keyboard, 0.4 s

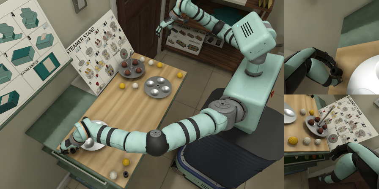R 142 798 1034, 0 100 1, -98 0 -21, 50, tips 12 8 105, 20 70 105, 5 70 106. L -309 911 350, 0 100 0, 96 0 29, 31, tips 13 -18 105, 20 -61 105, 6 -61 106. Base. Camera 1795, 1 81 59, 100 -1 0

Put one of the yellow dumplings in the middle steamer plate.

R> a13 f43 s75 q3 L> f3 x30 thumb 0 -2 0 index 0 3 0 middle 0 5 0
